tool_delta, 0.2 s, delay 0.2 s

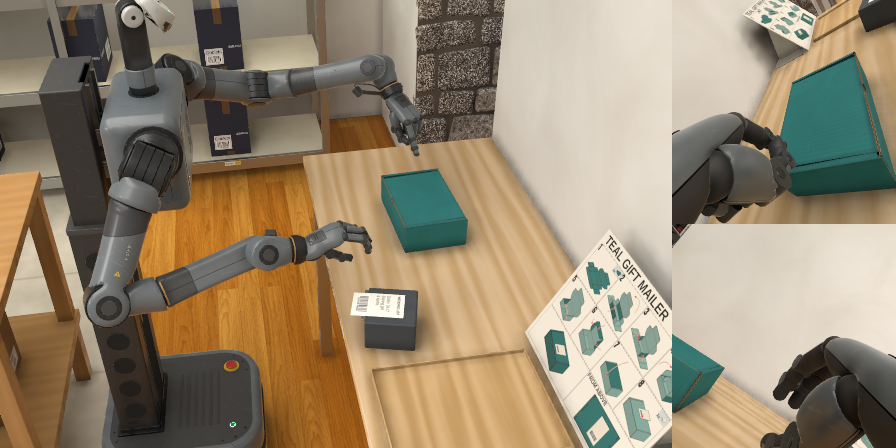R 12 1092 1452, 66 70 27, 68 -71 16, 34, tips 17 23 123, 26 72 125, 6 75 124, -15 73 121. L 159 1084 1919, 6 99 -9, -63 11 77, 0, tips 35 -77 95, 29 -105 124, 6 -40 65, -13 -38 59. Base. Camera 2021, -2 57 82, 100 3 0

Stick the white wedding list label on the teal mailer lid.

R453432454474498508494t500504500i500497500m500498500r500497500 L498499500498499499500t500500500i500495497m500500500r500500500 B500500500
